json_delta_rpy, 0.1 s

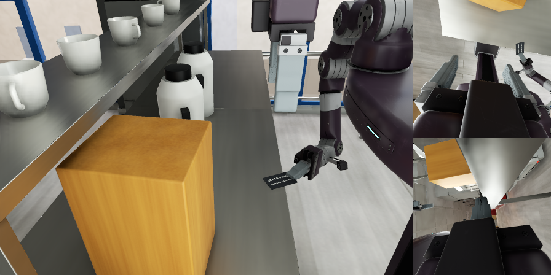R 225 -162 1, 66 75 0, 0 0 -100, 0. L 322 134 393, 0 0 -100, 0 -100 0, 94. Camera 376 530 546, 12 -85 -52, -99 -12 -4

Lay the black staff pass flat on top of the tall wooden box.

{"left": {"position": {"x": 0.3, "y": -0.1, "z": -0.1}}}
